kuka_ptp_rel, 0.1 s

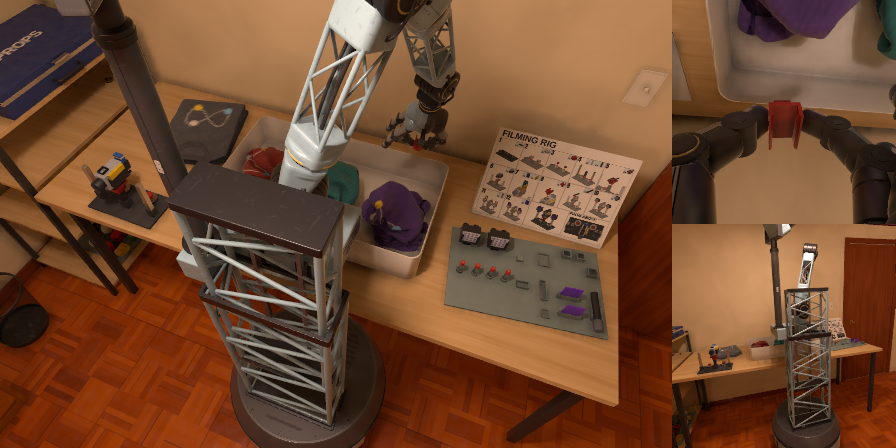R joints 72 15 47 135 -2 22 -120, 506 -189 296, 26 7 -96, -8 100 5, 20, tips 0 -23 175, 30 95 176, 0 21 177, -30 99 175. Torso joints 580. Base. Camera -507 -310 1181, 57 22 -79, 36 -93 0

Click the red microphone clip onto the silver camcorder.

PTP_REL {A1 -3.40, A2 -0.88, A3 -0.21, A4 0.75, A5 -0.16, A6 -0.71, A7 3.47}
GRIP(5.9)
